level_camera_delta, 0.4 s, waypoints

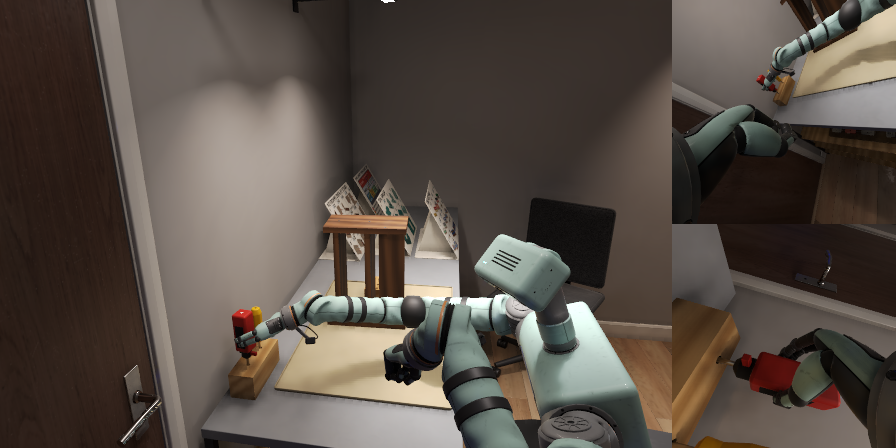R -261 671 1121, -77 50 40, -55 -20 -81, 35, tips -2 14 102, 19 59 106, 6 64 106. L 92 533 708, -3 100 4, 62 5 -79, 0, tips 29 -54 86, 17 -35 53, 5 -33 53. Base. Camera 821, -1 31 95, 100 4 0

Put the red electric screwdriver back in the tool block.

R500499500500500500506t500496500i500503500m500503500 L500500500t500500500i501500501m500500500
